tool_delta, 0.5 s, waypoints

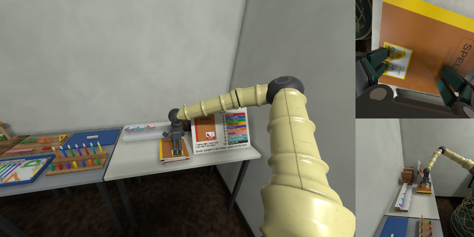R -10 556 637, 0 100 -1, -14 1 99, 112. Base. Head -29 28. Camera 606, 0 47 88, 100 0 0

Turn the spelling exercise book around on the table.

R502495511499500482500 B500500500
